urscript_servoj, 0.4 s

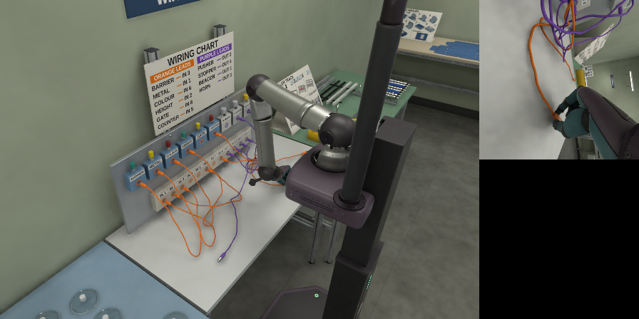R joints 13 85 1 106 71 -57 -33, 321 -222 17, -44 -38 -82, 55 -83 8, 0, tips 12 36 124, 16 59 127, 6 44 71, -10 40 63, -21 39 56. Torso joints 931. Base. Camera -252 930 1055, 49 -66 -58, -81 -59 0
servoj([0.2214, 1.4748, 0.0172, 1.8578, 1.2448, -0.9932, -0.5744])
rq_move(255)
set_thumb([0.012, 0.036, 0.124])
set_index([0.016, 0.059, 0.127])
set_middle([0.006, 0.044, 0.071])
set_ring([-0.010, 0.040, 0.063])
set_little([-0.021, 0.039, 0.056])
set_torso([0.931])
set_base([0.000, 0.000, 0.0000])

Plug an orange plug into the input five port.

servoj([0.1033, 1.3321, -0.0264, 2.1395, 0.8806, -1.1029, -0.4577])
set_thumb([0.016, 0.049, 0.120])
set_index([0.018, 0.041, 0.121])
set_middle([0.006, 0.044, 0.066])
set_ring([-0.010, 0.040, 0.059])
set_little([-0.021, 0.040, 0.053])
set_base([0.000, 0.000, 0.0002])
